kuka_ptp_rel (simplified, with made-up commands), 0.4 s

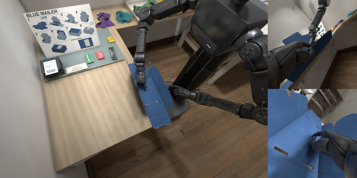R joints 49 37 -90 92 73 -27 -30, 427 -33 785, 7 9 -99, 20 98 10, 0, tips 27 65 80, 24 91 102, 4 34 53, -9 32 50, -19 31 46. L joints -9 60 -68 113 66 33 -42, 250 113 808, 45 -46 -77, -54 54 -64, 0, tips 28 -65 80, 24 -92 102, 5 -34 54, -8 -32 49, -18 -31 46. Torso joints 791. Base. Camera 752 354 1597, -28 -41 -87, -90 42 9

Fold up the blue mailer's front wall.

R: SET_index({index_x 0.3, index_y 1.1, index_z 0.0})
L: PTP_REL {A1 1.27, A2 -11.98, A3 -2.34, A4 -11.38, A5 -7.61, A6 8.97, A7 3.32}
